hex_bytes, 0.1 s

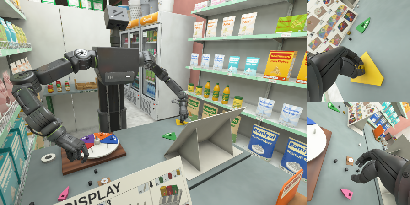R -284 416 509, 0 100 0, 100 0 2, 31, tips 12 17 105, 20 61 106, 5 61 106, -8 34 56, -18 33 50. L 231 522 1110, 0 100 0, 0 0 100, 10, tips 13 -27 105, 20 -49 105, 5 -50 106, -8 -34 51, -18 -33 46. Base. Camera 540, 1 32 95, 100 -3 0

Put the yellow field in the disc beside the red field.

8008008008008008009BE8008008008008008008008008008008008008008008008267DF77C7FA80281FFFF8008008008008008008008008007F48017F58007F47F4800800800
